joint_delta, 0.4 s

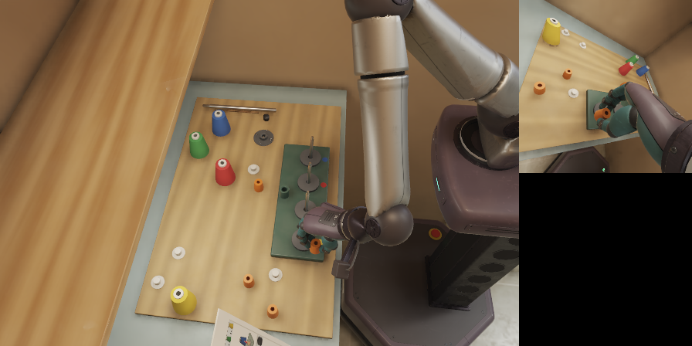R joints -1 52 55 124 83 -73 -33, 389 203 916, 0 1 -100, 88 -47 0, 16, tips 15 32 124, 23 63 125, 6 63 125, -10 42 56, -22 42 51. Torso joints 745. Base. Camera 419 578 1758, 11 -54 -83, -99 -13 -5

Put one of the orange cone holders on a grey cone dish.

R585433535487593497462485t501512496i499494498m500494498r500499501l500500500 B500500500
